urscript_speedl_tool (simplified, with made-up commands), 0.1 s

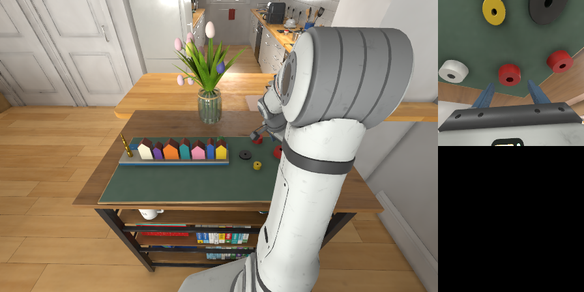R 246 485 550, 38 90 22, -49 0 87, 72. Base. Head -15 42. Camera 553, 0 67 74, 100 0 0

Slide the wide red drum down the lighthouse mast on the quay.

speedl(in_tool([-0.002, -0.002, 0.002, 0.02, -0.10, -0.04]), a=5)
rq_move(89)
set_base([0.000, 0.000, 0.00])
set_head([0.00, 0.00])
